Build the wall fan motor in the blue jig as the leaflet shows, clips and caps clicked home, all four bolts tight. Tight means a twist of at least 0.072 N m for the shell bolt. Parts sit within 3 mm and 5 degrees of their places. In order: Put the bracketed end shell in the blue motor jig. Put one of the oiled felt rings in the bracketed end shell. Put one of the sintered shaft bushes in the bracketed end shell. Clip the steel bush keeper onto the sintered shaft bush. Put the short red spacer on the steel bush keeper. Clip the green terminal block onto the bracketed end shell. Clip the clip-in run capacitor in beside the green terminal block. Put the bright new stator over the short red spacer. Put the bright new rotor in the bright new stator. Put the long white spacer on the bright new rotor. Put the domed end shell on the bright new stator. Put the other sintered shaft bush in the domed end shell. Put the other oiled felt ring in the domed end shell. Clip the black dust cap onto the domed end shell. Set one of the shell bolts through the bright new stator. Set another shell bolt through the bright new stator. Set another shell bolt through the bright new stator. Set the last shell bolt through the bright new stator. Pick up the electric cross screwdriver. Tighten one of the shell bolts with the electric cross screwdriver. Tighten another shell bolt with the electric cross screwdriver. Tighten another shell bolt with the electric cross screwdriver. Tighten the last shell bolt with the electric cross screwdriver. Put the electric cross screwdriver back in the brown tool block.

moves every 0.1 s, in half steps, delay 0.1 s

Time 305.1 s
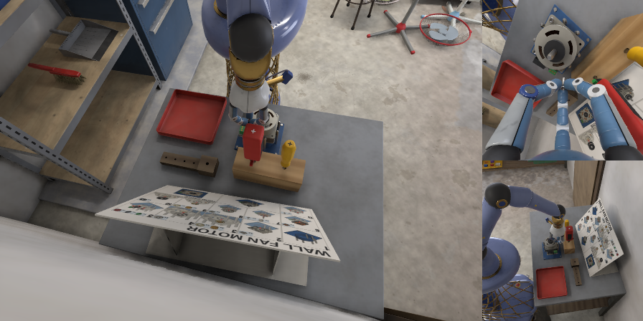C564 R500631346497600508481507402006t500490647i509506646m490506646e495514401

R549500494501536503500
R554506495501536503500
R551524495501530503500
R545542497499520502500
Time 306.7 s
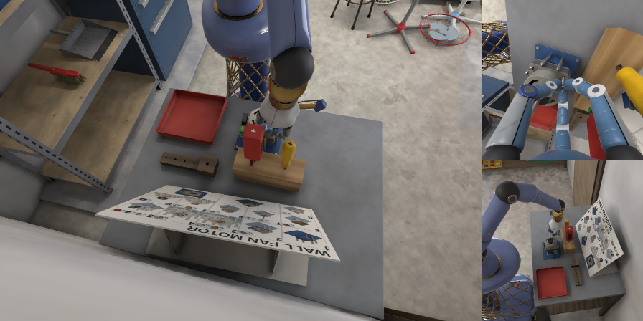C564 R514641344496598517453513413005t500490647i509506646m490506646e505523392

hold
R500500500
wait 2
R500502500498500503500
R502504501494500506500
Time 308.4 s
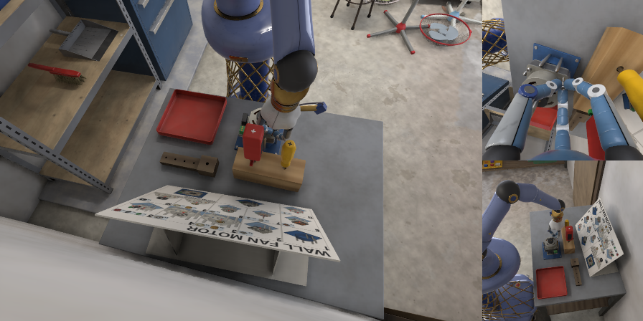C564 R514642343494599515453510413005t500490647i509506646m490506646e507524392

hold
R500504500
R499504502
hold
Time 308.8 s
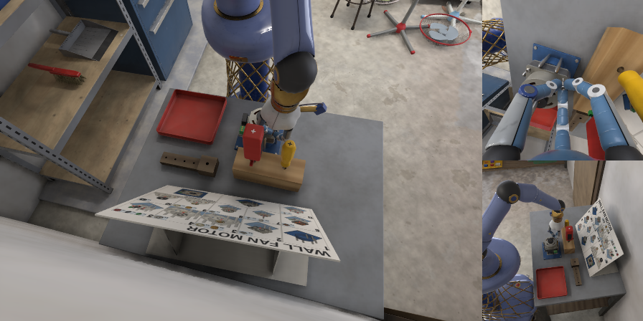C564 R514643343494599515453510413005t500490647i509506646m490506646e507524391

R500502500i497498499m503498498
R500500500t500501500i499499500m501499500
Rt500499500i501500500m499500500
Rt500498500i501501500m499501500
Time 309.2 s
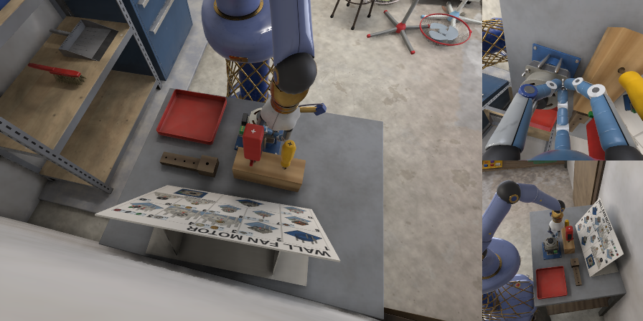C564 R514643344494599515453510413007t500490647i510506647m490506647e507524391

Rt500498500i502501500m498501500
Rt500498500m498501500
hold
hold
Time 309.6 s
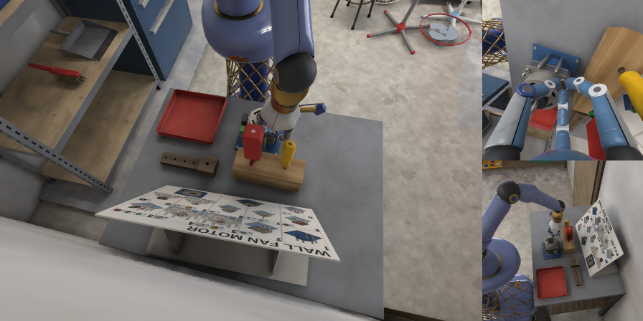C564 R514643344494599515453510413011t500487647i512507647m488507647e507524391

hold
Rm498501500
R500498500
R501488498i500500499
R501478498
R501476498t500499500m501499500
R501482498
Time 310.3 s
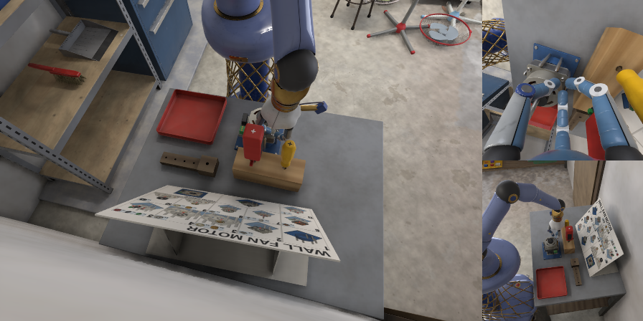C564 R515641343494599515453510413012t500487647i512507646m486508647e506523392

R501490496
R499494497
R500498500
hold
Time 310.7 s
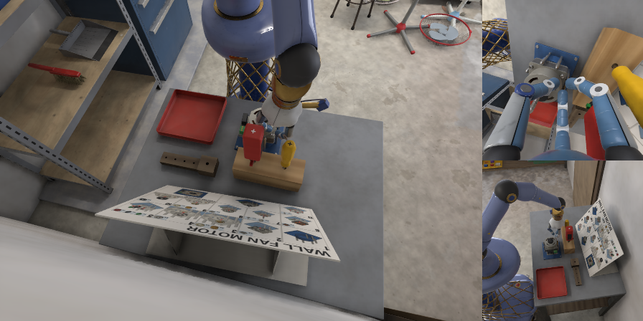C564 R515639343494599515453510413012t500486647i512507646m488507646e506522393

hold
hold
R500480500
R498458499
R497434498
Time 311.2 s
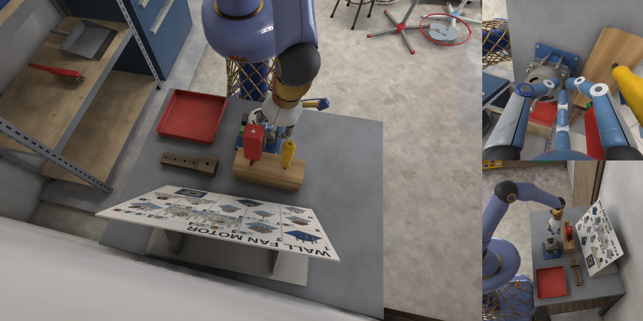C564 R515637343494599515453510413012t500486647i512507646m488507646e506521394

R494416491500498500500t500497499i503501500m498501500
R487404484495492497500t500492499i508504500m493504500
R476404475493484493500t500487500i512507500m488507500
R462414460489476491500t500484500i515509500m485508500
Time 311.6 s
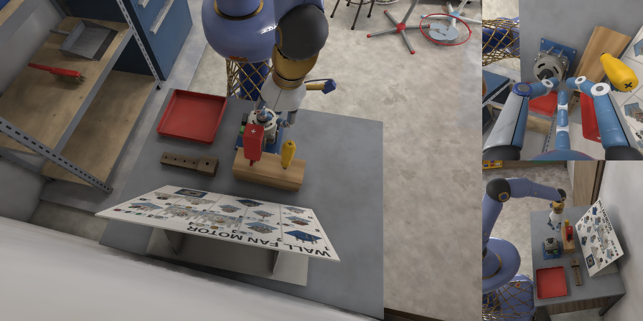C564 R514621341494599513455509411018t500483646i515508646m486508646e503515401

R453430445487474491500t500483500i515509500m484509500
R448456437487478494500t500488500
R449480440489482495500
R465506458
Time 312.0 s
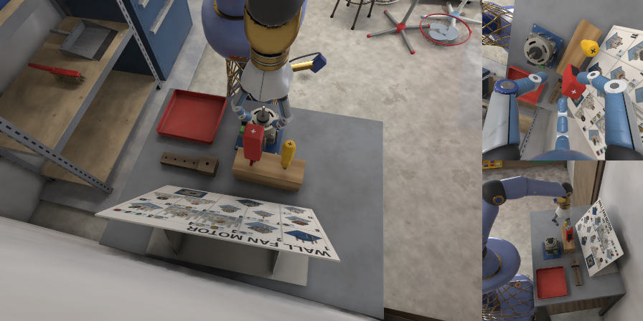C564 R503605328499600503472503404059t500462646i532518646m468519646e495513402

R484520480
R497516493
R500508500
hold
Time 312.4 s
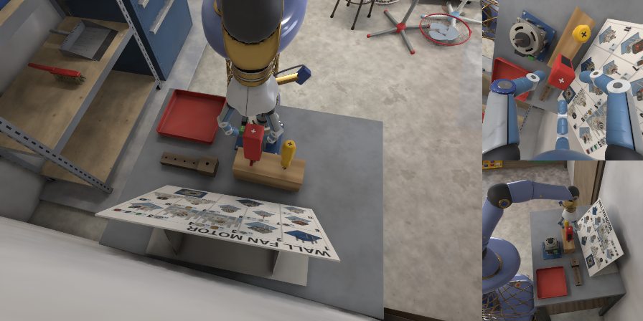C564 R500608324500600501475501403062t500461646i533519646m466519646e495515399

hold
hold
R500516500
R500536500
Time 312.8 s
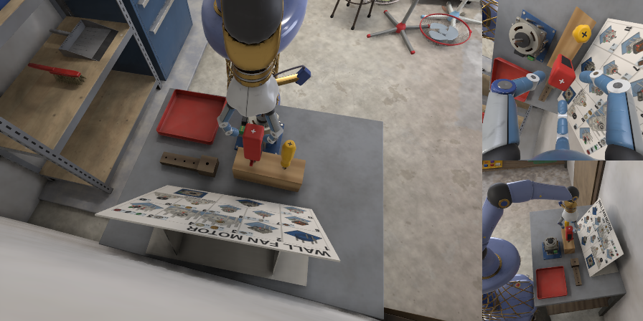C564 R500608324500600501475501403062t500461646i533519646m466519646e495515399

R500556500
R501568503
R501572503
R502568501
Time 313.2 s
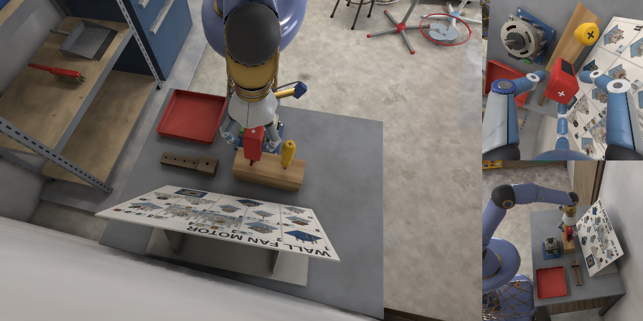C564 R500619325500600501475501403062t500461646i533519646m466519646e495518396

R500556500
R500544500
R499534502
R500526500
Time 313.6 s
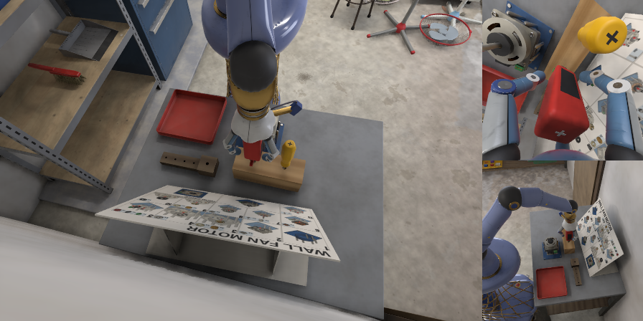C564 R500632325500600501475501403062t500461646i533519646m466519646e495523390

R500514500
R500504500
R500500500
Rt500503500i498499500m502499500
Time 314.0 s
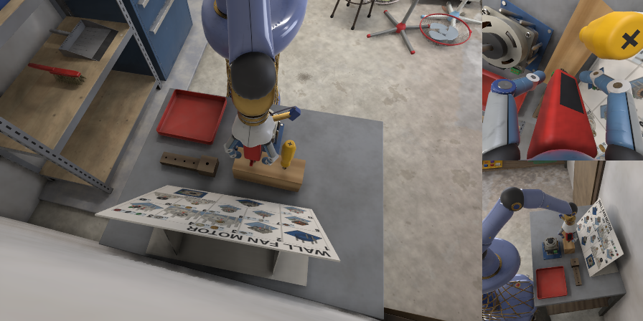C564 R500635325500600501475501403062t500461646i533519646m466519646e495524390

Rt500505500i496498500m504498500
hold
Rt500505500i497498500m504498500
Rt500505500i497498500m504498500
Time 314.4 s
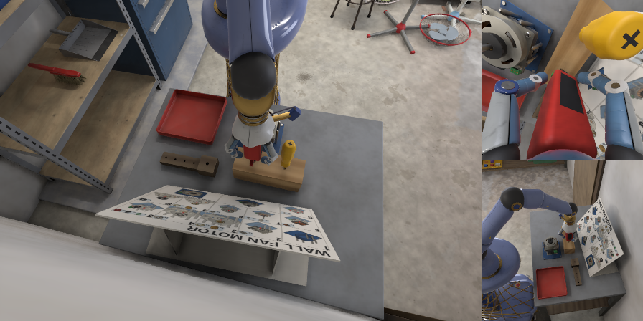C564 R500635325500600501475501403054t500466646i530517646m469518646e495524390

Rt500505500i497498500m504498500
Rt500505500i497498500m504498500
Rt500501500i500500501m501500500
Rt500512496i485491495m516491494
Rt500524489i470483484m530482484
Rt500532483i461478474m538478474
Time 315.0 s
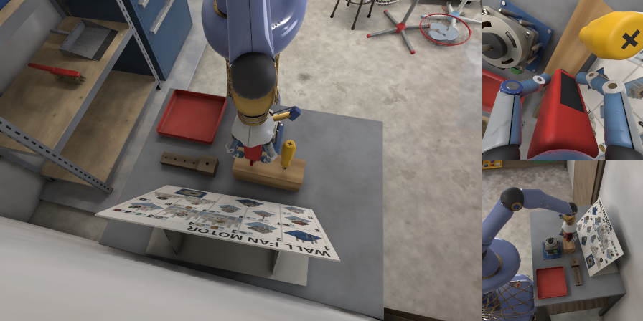C564 R500635325500600501475501403045t500471647i527515647m473516646e495524390

Rt500530483
Rt500529484i463480475
hold
Rt500528485
hold
hold
R500496500
hold
R498496499
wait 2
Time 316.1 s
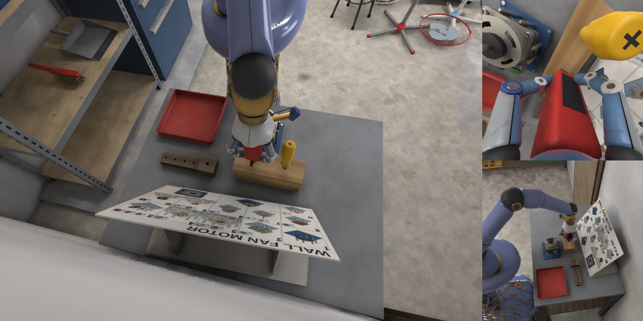C564 R500635325500600501475501403041t500474645i526514646m475514646e495524390

hold
R499480502
R499462502
R500446500
R500442500
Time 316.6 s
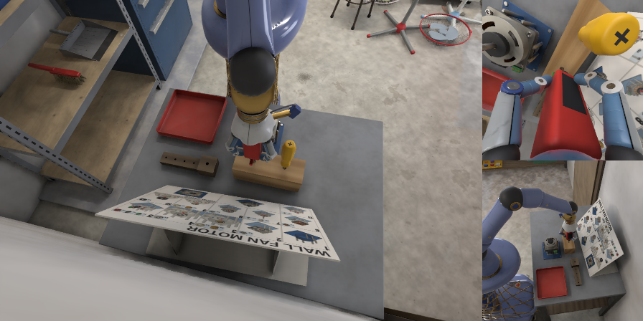C564 R500632325500600501475501403041t500474645i526514646m474514646e495522391

R500438500i462481475m538480475
R499442502
R499456502
R500470500
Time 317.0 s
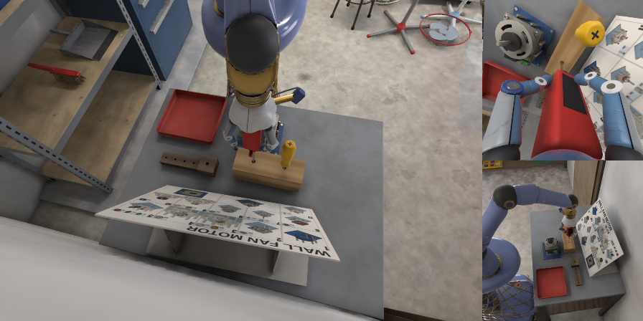C564 R500620325500600501475501403040t500474645i526515646m474515646e495518396

R500484500
R500492500
R500496500
hold
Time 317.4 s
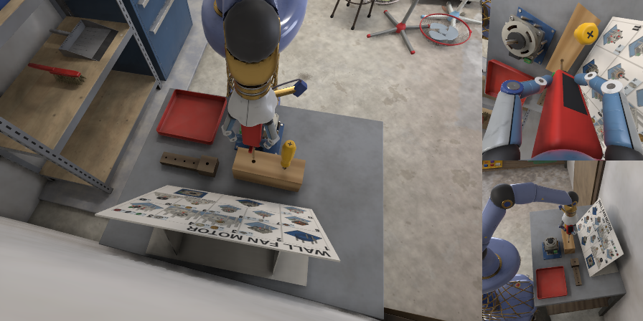C564 R500616324500600501475501403040t500474645i526515646m474515646e495517397

hold
hold
Rt500527486i462480474m538481474
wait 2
R498496518498498499500
R496492536498494499500
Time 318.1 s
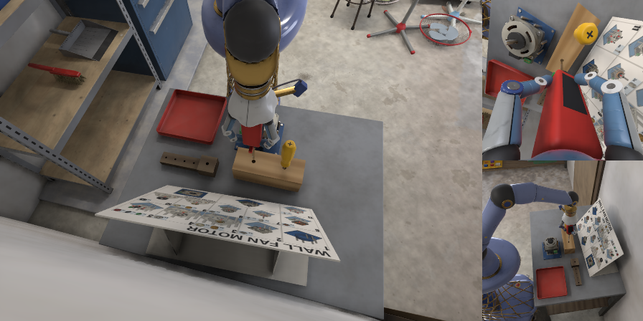C564 R500616324500600501475501403040t500474645i526515646m475515646e495517397

R492486559498490499500
R490482573497486501500
R490484580497484501500
R491490578498484499500
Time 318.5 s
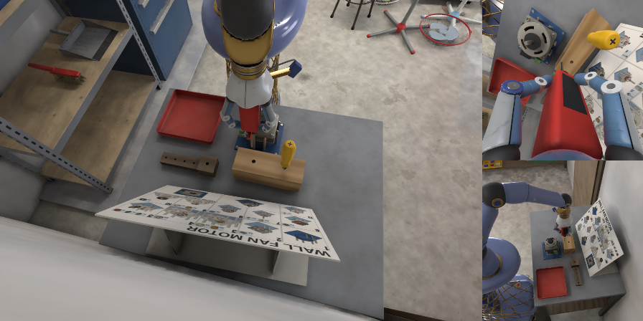C564 R498614337501600498483498401040t500475645i526515646m475515646e493508410

R493500558500490500500i461481474
R495506533
R498506513
R499502504
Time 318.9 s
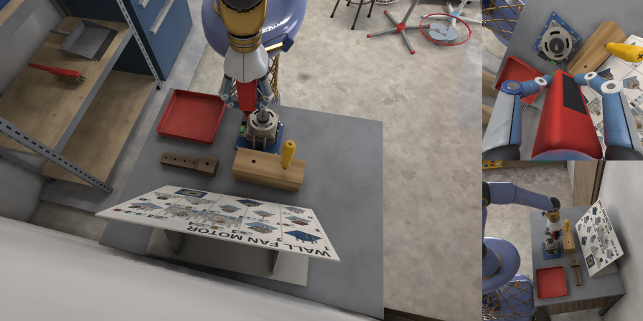C564 R497614348501600498489498401040t500475645i526515646m475515646e492504416

hold
hold
hold
R499500502
R499502502502498501500
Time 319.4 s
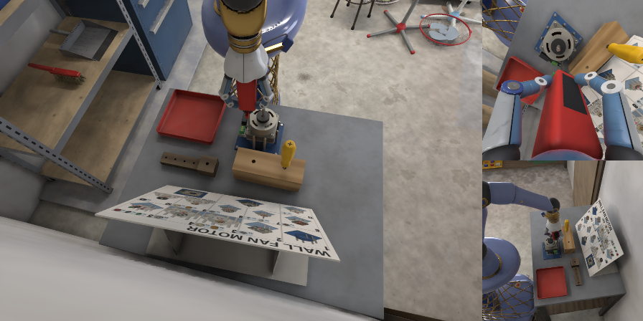C564 R497614348501600498489498401040t500475645i526515646m475515646e492505416

R500502500t500526487i461482473m539482474
R500502500
R500504500
R499504502
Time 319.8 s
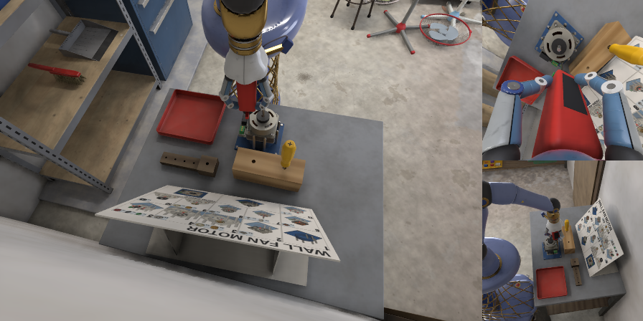C564 R497615348500600499490499401040t500475645i526515646m475515646e492505415

R500504500
R500506500
R501508503
R501510503
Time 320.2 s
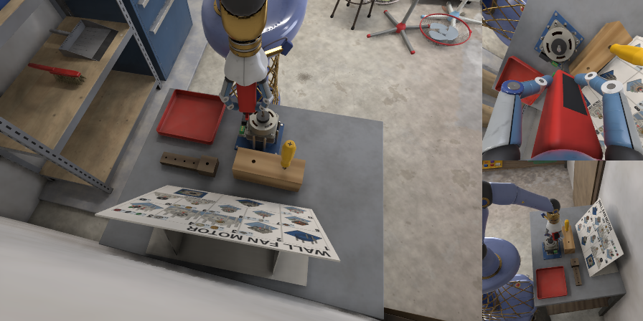C564 R497616348500600499490499401040t500475645i526515645m475515646e492505415

hold
R500510500
hold
Rt500525488i460482473m539481474
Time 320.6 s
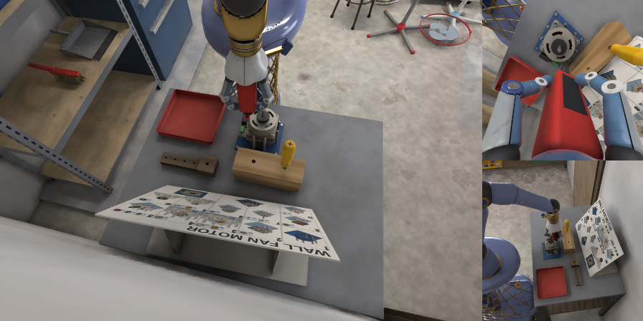C564 R497617348500600498490498401040t500475645i526515645m475515645e493505415

hold
hold
hold
hold
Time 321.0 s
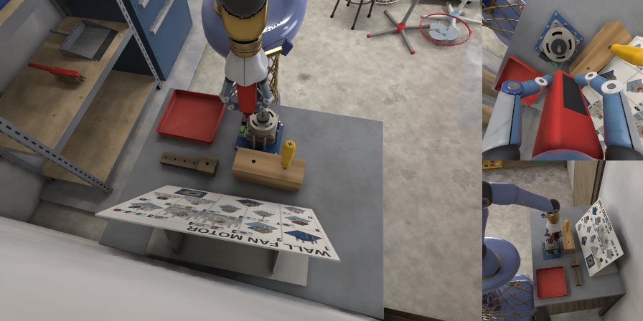C564 R497617348500600498490498401040t500475645i526515645m475515645e493505415

hold
hold
hold
R500510500
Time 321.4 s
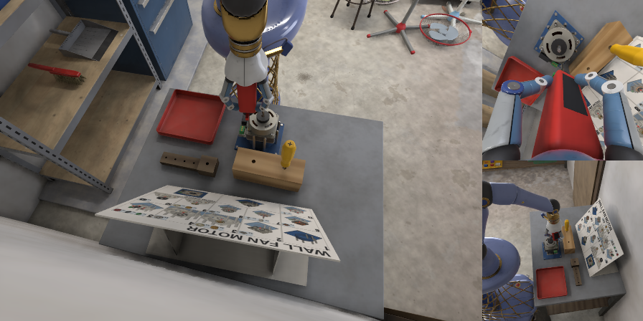C564 R497617348500600498490498401040t500475645i526515645m475515646e493505414

hold
Rt500524489
hold
hold
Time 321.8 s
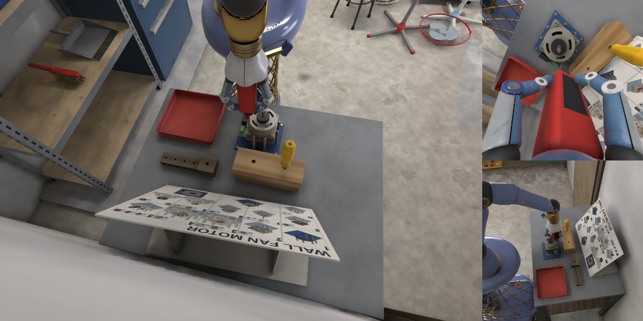C564 R497617348500600498490498401040t500475645i526515645m475515645e493505414

hold
hold
hold
R499508502
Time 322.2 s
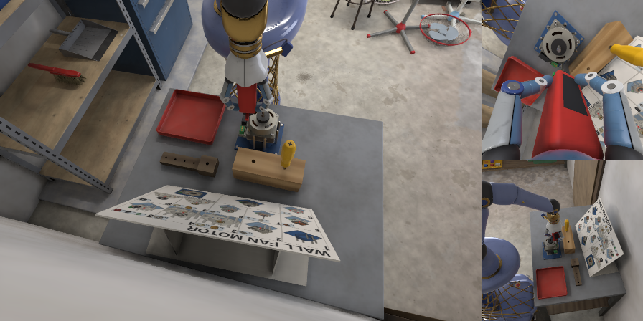C564 R497617348500600498490499401040t500475645i526515645m475515646e493505414

hold
hold
R500508500i459482472m540481473
hold
